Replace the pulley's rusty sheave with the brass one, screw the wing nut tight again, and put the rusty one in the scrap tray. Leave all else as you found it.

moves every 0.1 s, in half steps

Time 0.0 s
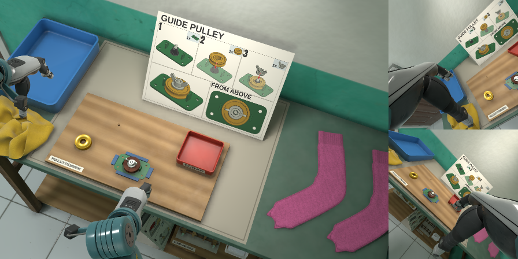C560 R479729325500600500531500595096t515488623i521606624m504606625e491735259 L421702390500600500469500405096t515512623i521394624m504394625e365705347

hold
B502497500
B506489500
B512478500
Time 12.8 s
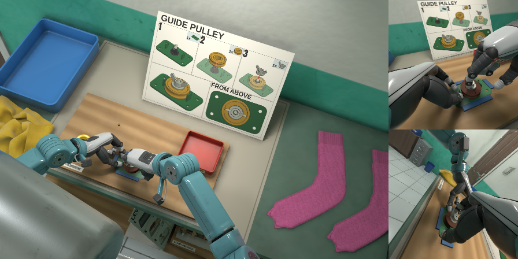C560 R476776374484598513421479557033t515516624i514585625m507543574e540737296 L463781386554581479464501407004t518467623i516441624m507456572e372743326

R518502482498512501500i503495500
R521502492500514500500i502492500
R522502505500514500500i502491500
R520502515500514500500i500490500
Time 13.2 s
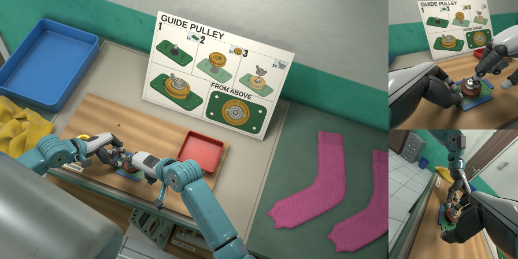C560 R480776373484598514426479564031t515516624i517581626m507543574e542738291 L463781386554581479464501407004t518467623i516440624m507456572e373743326

R516502523499516498500i499491499
R507504528499516498500
R501504530500514500500
R494500529500512500500i498502500
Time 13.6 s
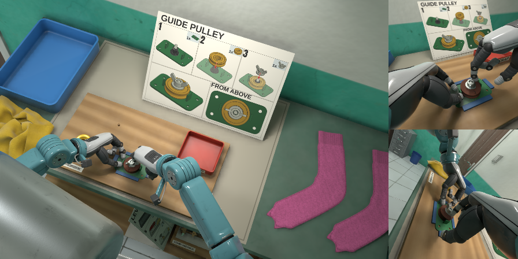C560 R480777377485598515432479570026t515516624i517571624m507543574e540739292 L463781386554581479464501407004t518467623i516440624m507456572e373743326

R487500524i498505501
R483500519502504499500i497507501
R479500508i497509501
R477500498500502500500i498510501
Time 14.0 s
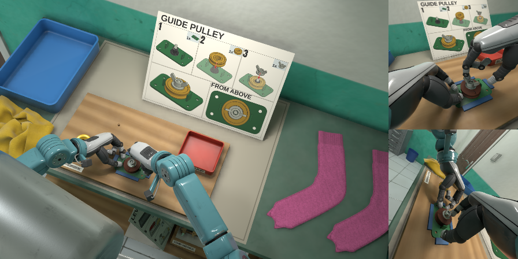C560 R477776380486598516435479573027t515516624i514574625m507543574e536739294 L463781386554581479464501407004t518467623i516440624m507456572e373743326

R476500487i499509501
R479500479i500508500
R485500474
R492500470
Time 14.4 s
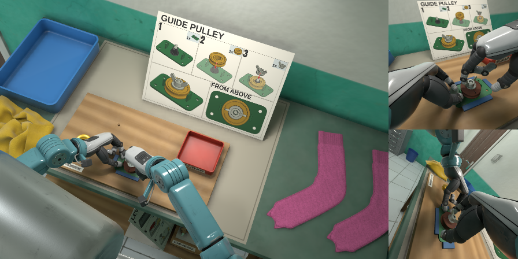C560 R474776376487598516435479573033t515516624i513585625m507543574e535741292 L463781386554581479464501407004t518467624i516440624m507456572e372743326

R501498470i502499500
R507500474i503496501
R515500484i503493501
R521502492i502491500
